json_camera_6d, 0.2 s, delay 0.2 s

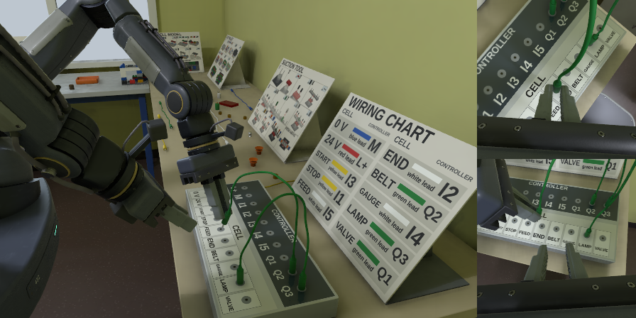R -91 98 571, 56 53 64, 54 36 -77, 26. L -31 102 674, 28 96 9, -67 26 -69, 11. Base. Camera 1267, 0 -91 -42
{"right": {"position": [-0.091, 0.098, 0.571], "rotation": [0.632, -0.771, 0.084, 0.535, 0.355, -0.767], "gripper": 0.026}, "left": {"position": [-0.031, 0.102, 0.674], "rotation": [0.688, -0.133, -0.714, -0.671, 0.258, -0.695], "gripper": 0.011}, "base": [0.000, 0.000, 0.000]}

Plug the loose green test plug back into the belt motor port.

{"right": {"position": [-0.091, 0.098, 0.571], "rotation": [0.631, -0.771, 0.084, 0.535, 0.354, -0.767], "gripper": 0.026}, "left": {"position": [-0.027, 0.124, 0.657], "rotation": [0.549, -0.337, -0.764, -0.718, 0.278, -0.638], "gripper": 0.000}, "base": [0.000, 0.000, 0.000]}
